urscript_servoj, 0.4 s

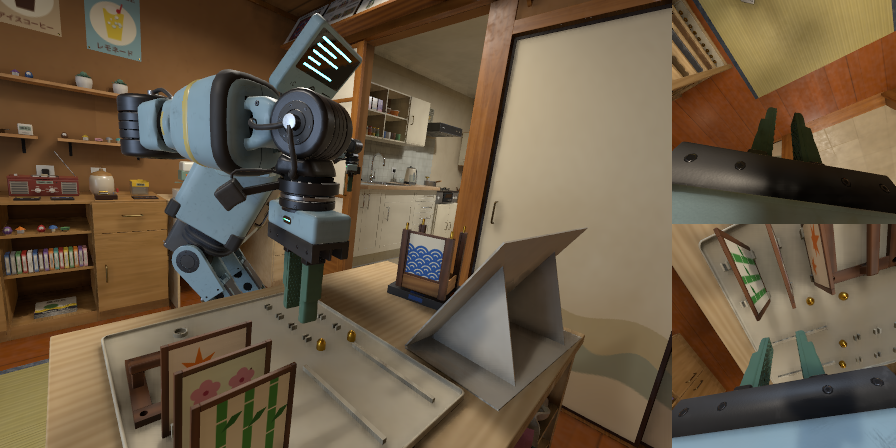R joints 121 109 -92 81 89 -92 -61, 245 -743 187, 0 1 -100, -55 83 1, 30. L joints 116 87 -79 121 95 -99 35, 380 434 239, 0 0 -100, -1 100 0, 20. Torso joints 402. Base. Camera 265 -1092 360, 4 98 -19, 100 -2 9
servoj([2.1044, 1.8975, -1.6001, 1.4223, 1.5513, -1.6030, -1.0611]) # right
rq_move(186) # right
servoj([2.0263, 1.5099, -1.3779, 2.1127, 1.6597, -1.7230, 0.6169]) # left
rq_move(209) # left
set_torso([0.402])
set_base([0.000, 0.000, 0.0000])

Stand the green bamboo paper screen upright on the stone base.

servoj([2.0940, 1.8611, -1.6304, 1.1149, 1.5606, -1.5536, -1.4504]) # right
servoj([2.0312, 1.5092, -1.3736, 2.1115, 1.6628, -1.7288, 0.6169]) # left
set_torso([0.400])
set_base([0.000, 0.000, -0.0001])
